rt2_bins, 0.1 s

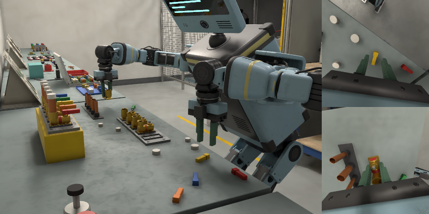R 482 -459 66, 0 0 -100, -99 -12 0, 23. L 375 313 61, 1 0 -100, -37 93 0, 37. Base. Camera 877 1118 408, -39 -89 -25, -91 40 -1

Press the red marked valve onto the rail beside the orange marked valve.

0 127 138 138 128 128 121 255 128 128 128 128 128 128 170 128 128 128
